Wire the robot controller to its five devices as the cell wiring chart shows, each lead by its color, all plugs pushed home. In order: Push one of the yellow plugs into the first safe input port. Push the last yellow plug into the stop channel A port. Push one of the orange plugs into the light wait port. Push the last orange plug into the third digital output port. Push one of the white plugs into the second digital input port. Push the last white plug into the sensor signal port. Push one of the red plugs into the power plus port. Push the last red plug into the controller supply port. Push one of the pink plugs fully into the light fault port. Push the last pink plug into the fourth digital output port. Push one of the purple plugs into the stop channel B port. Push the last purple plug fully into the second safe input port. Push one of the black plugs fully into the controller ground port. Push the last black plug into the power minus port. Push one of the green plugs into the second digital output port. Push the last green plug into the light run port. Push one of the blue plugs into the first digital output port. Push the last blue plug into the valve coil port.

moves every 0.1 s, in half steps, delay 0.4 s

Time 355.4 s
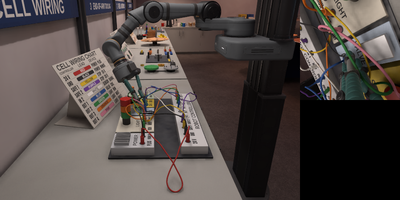C521 R488601489545581462411536471016e499506532

R500496500
hold
R498500500
R493490505
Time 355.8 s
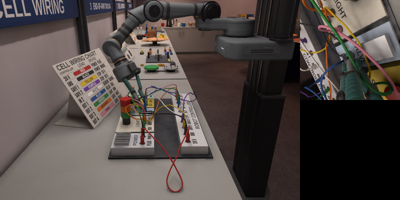C521 R488601489544582463411536472017e499504532

R488478510
R486464514e498488512
R484452514
R486436514504500503500
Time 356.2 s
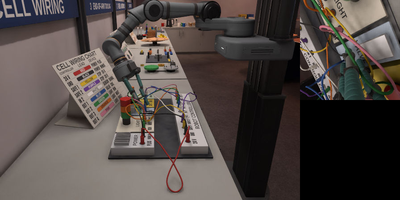C521 R487600489545582463411536472028e499504532

R488422510507498507500
R493418505512498516500
R498422502517498523540
R500428500519498523540
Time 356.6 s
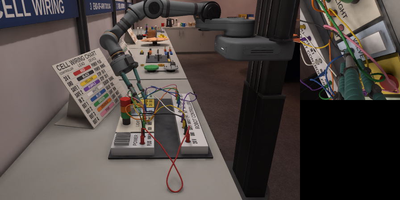C521 R484593492544582463411536472028e499501534

R500434500521498524540
R498438498521498524540
R500440498519498523540
R502446498515498521538
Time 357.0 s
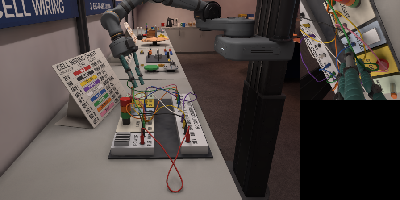C521 R482575493534589471407527474029e506483534

R502452498512498516500
R500464500509498509500
R500474500506500503500
R500488500504500501500
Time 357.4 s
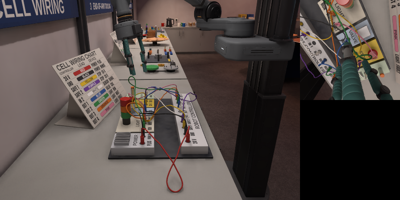C521 R482561493517597485404513476061e518467532

hold
hold
hold
hold
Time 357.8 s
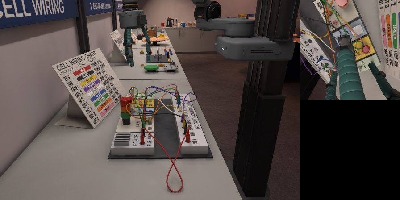C521 R483552493508599491403506476090e524461530

hold
hold
hold
hold
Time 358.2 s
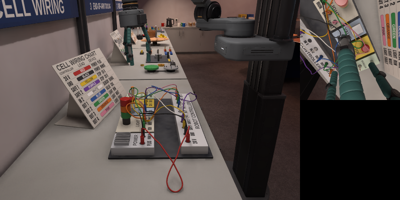C521 R483552493508599492403506476090e524461530

hold
hold
hold
hold
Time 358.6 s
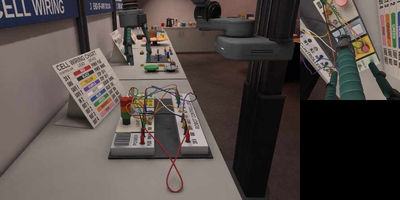C521 R483552493508599492403506476090e524461530

hold
hold
hold
hold
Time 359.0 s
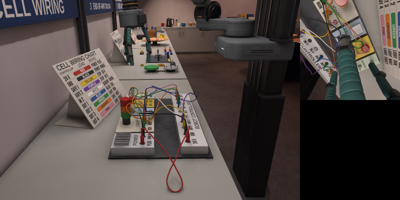C521 R483552493508599492403506476090e524461530

done
